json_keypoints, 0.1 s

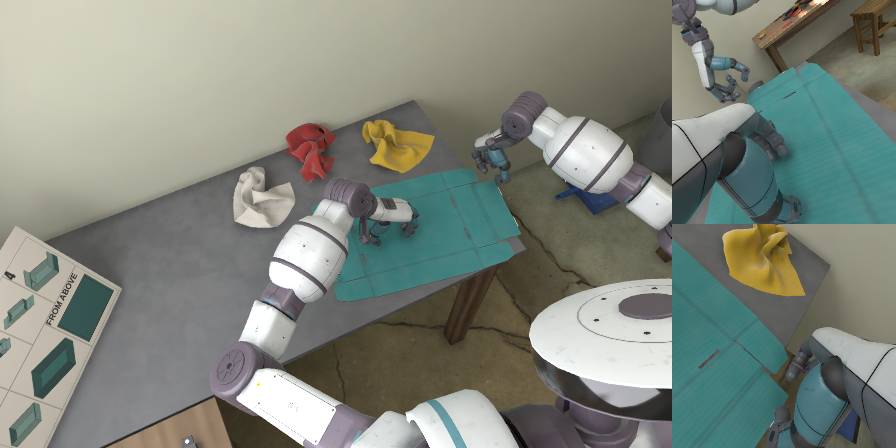R 783 -273 778, -42 -6 -90, 89 13 -43, 24, tips 24 27 133, 25 89 135, 8 55 93. L 704 47 763, 1 0 -100, -11 99 0, 62, tips 21 -16 153, 30 -98 154, 5 -100 154. Base. Camera 47 354 2007, 51 -12 -85, -29 -96 -4
{"right": {"points": [834.0, -265.2, 886.2, 763.8, -275.8, 787.1, 803.1, -270.1, 768.3], "thumb": [24.2, 27.4, 133.0], "index": [25.1, 88.9, 135.0], "middle": [8.5, 54.6, 93.3]}, "left": {"points": [702.7, 46.7, 883.0, 699.1, 87.6, 763.1, 707.9, 6.3, 763.0], "thumb": [20.8, -16.4, 153.2], "index": [30.0, -97.6, 154.3], "middle": [5.5, -99.7, 154.2]}, "base": [0.0, 0.0, 0.000]}

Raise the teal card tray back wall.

{"right": {"points": [834.6, -265.3, 885.6, 764.3, -275.9, 786.4, 803.5, -270.1, 767.7], "thumb": [24.1, 27.4, 133.0], "index": [24.7, 88.8, 135.0], "middle": [8.5, 54.6, 93.5]}, "left": {"points": [692.3, 31.2, 878.0, 687.2, 72.1, 758.1, 697.6, -9.3, 757.9], "thumb": [22.3, -17.7, 152.7], "index": [30.5, -100.4, 154.7]}, "base": [0.0, -0.1, 0.000]}
